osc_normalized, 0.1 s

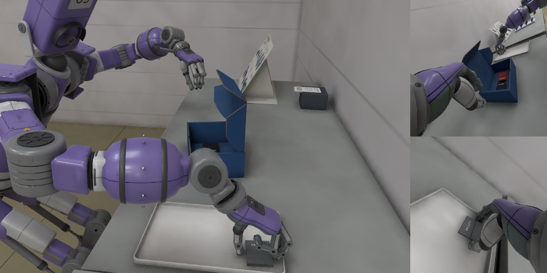R 677 -411 799, 2 0 -100, 100 -4 2, 57, tips 15 10 124, 24 83 126, 7 81 125, -10 40 66. L 512 214 965, 21 -27 -94, -57 75 -34, 26, tips 15 -26 124, 24 -67 125, 6 -67 125, -10 -40 66. Base. Camera 579 -956 1300, -2 91 -41, 100 3 1

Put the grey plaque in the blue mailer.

[0.000, 0.000, 0.000, 0.000, 0.000, 0.000, 0.05, 0.000, 0.032, 0.000, 0.000, -0.038, 0.000, 0.000, -0.037, -0.001, 0.000, 0.000, 0.000, 0.000, 0.000, 0.000, 0.000, 0.000, 0.000, 0.46, 0.000, 0.000, 0.000, 0.000, 0.000, 0.000, 0.000, 0.000, 0.000, 0.000, 0.000, 0.000, 0.000, 0.000, 0.000]
